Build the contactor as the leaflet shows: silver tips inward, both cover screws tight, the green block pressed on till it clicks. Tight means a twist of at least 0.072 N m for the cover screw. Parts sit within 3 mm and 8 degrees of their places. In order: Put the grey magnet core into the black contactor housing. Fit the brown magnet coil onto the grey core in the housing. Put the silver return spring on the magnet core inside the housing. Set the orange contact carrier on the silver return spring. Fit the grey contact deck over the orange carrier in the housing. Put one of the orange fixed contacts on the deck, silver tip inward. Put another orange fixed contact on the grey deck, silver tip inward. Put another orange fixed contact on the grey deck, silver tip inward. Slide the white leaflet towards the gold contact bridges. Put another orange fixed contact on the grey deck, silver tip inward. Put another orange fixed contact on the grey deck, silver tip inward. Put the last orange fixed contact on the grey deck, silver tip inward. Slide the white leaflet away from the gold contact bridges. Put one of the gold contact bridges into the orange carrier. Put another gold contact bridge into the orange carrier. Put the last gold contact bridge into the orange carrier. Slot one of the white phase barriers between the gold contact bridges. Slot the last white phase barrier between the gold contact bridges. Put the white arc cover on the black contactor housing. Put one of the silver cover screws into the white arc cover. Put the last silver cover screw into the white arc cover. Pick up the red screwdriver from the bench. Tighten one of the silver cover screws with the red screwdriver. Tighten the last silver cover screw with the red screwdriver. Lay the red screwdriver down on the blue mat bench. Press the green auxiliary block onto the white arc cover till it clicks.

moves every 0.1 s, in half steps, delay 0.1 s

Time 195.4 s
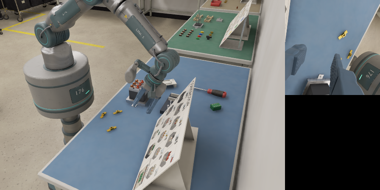C535 R489651448452586514417450524050e456539483

R465526502498522494500
R441544500497536490500
R427556499493544488500
R416564498492552486500
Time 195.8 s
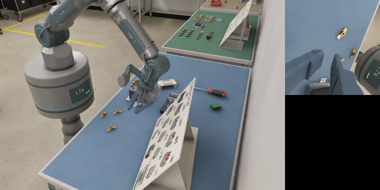C535 R481658448459589521421454540016e452537480

R415566499490554487500
R418564498491552487500
R426558497491548489500
R448548499493534493500
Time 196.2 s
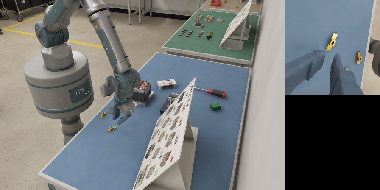C535 R465671448476593527437464569016e443534472

R470538501495518496500
R489522502
R496506502497502500500
hold
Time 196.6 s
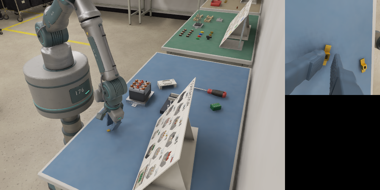C535 R459678448482595527446467577016e439535468

R501496503500500500500
hold
R499498502
R500500500
